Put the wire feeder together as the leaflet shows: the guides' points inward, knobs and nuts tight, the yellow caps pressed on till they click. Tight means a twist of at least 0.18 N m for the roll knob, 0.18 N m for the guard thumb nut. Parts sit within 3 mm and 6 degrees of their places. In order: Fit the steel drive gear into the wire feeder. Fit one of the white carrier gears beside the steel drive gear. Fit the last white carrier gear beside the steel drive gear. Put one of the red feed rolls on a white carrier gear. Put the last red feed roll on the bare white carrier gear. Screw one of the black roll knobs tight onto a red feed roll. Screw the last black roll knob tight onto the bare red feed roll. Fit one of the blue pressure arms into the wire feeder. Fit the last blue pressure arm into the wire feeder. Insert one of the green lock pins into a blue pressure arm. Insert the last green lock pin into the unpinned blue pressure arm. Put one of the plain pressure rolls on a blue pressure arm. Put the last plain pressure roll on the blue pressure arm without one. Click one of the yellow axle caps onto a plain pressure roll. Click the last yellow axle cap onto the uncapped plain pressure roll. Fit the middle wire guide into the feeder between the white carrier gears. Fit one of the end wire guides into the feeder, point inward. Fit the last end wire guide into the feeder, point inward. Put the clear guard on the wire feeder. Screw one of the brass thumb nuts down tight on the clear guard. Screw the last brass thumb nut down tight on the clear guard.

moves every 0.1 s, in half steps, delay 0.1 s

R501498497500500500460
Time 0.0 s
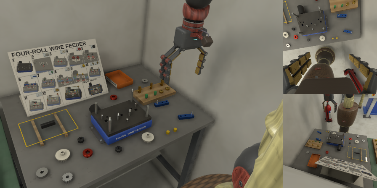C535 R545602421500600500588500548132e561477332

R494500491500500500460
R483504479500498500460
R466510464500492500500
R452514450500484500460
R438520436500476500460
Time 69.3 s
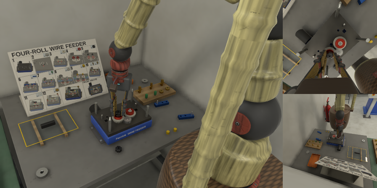C535 R490656435500600500597500477025e531499393

R503494501500604500500
R503494501500604500500
R503494501500604500500
R503494501500604500500
R503494501500604500500
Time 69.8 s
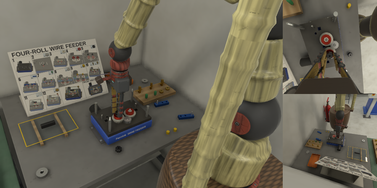C535 R490656434500600500535500406025e531499393

R503494501500602500510
R503494501500590500508
R503494501500570500500
R504494500500540500500
hold
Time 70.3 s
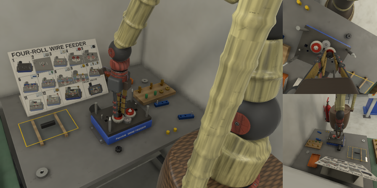C535 R489656434500600500452500412026e531499393

R504498499
hold
hold
hold
hold
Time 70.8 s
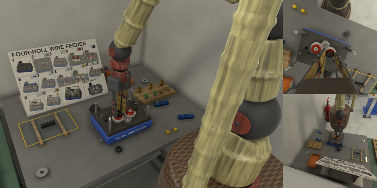C535 R489656435500600500447500415033e531499393

hold
R502496499500456500500
R502496499500410500500
R502496499500392500500
R504498499500392500500
R504498499500392500500
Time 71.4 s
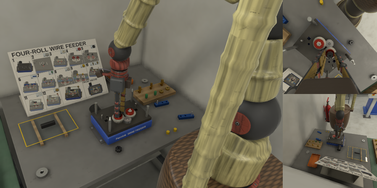C535 R489656435500600500497500400033e531499393

R504496499498392501500
R502496499498392501500
R503496501501392502500
R504496499501392502500
R504496499500392500500
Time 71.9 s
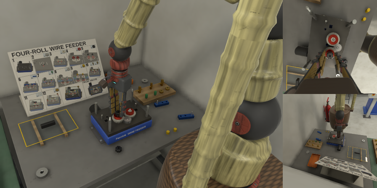C535 R489656435500600500583500444033e531499393

R502498499500392500500
R502498499500392500500
R502496499500392500500
R502496499500392500500
R502496499500392500500
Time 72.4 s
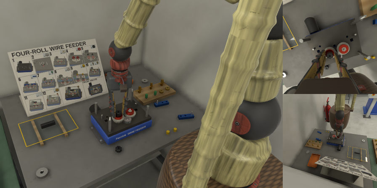C535 R490656435500600500591500541033e531499393

R504498499500392500500
R504498499500392500500
R504496499501392502500
R502496499501392502500
R503496501500392500500
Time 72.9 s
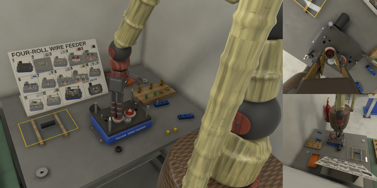C535 R490656435500600500514500599033e531499393

R502498499500392500500
R502498499500392500500
R504496499500392500500
R504496499501392502500
R502496499501392502500
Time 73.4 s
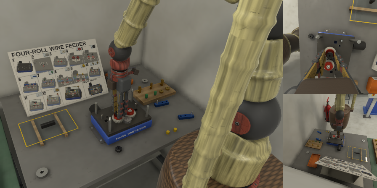C535 R490656435500600500423500564033e531499393

R502496499500392500500
R502496499500392500500
R502498499500398500485
R504498499501422502500
R504498499501452502500
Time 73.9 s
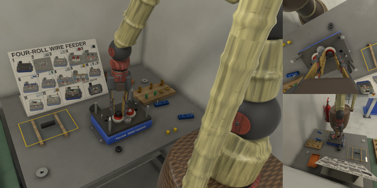C535 R489656435500600500405500470033e531499393

R504496499500476500500
hold
R503496501500508500500
R504496500500524500500
R504496500500556500500
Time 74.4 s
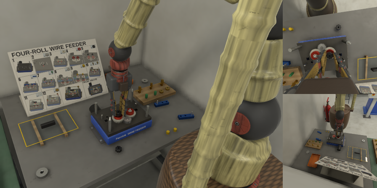C535 R489656435500600500413500451026e531499393

R504496500500588500500
R504496500500602500490
R504496500500606500500
R504496500500606500500
R504496500500606500500
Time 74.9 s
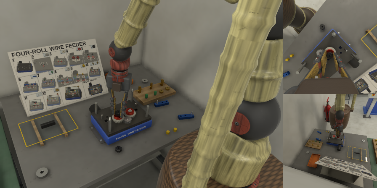C535 R489656435500600500403500524025e531499393

R504496499500606500500
R504496499500606500500
R504496499499606498500
R504496499499606498500
R504496499500606500500
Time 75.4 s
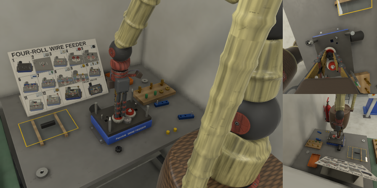C535 R489656435500600500466499594025e531499393

R504496499500604500500
R504496499500604500500
R504496499500604500500
R504496499500604500500
R502496499500604500500
